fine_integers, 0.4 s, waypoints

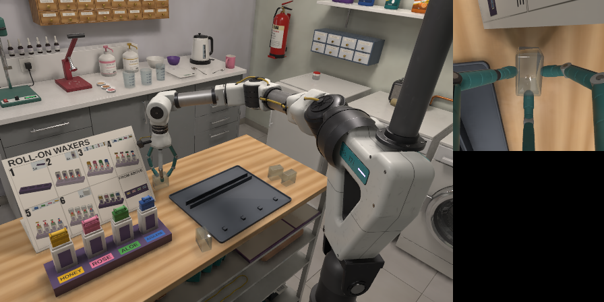R 480 -596 57, -1 -1 -100, -1 -100 1, 35, tips 0 -24 198, 21 13 199, -20 12 199. Base. Camera 395 517 811, -13 -86 -49, -99 11 6
48012,-59555,5718,31338,-79,-84,3489,0,-2364,19827,2094,1303,19895,-1998,1185,19853,0,0,0

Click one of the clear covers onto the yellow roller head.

46892,-56716,13855,31342,-78,-85,2008,0,-643,19322,-206,-297,18995,163,-157,19013,-5,-21,4
